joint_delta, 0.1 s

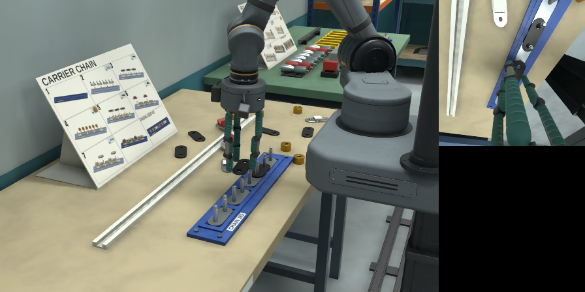R joints 70 -102 24 132 -9 26 52, 357 -1 932, 3 0 -100, -40 -91 -1, 48. Torso joints 799. Base. Camera -92 1107 1471, 38 -84 -39, -91 -41 0

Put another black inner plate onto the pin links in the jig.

R505494504507515500529491
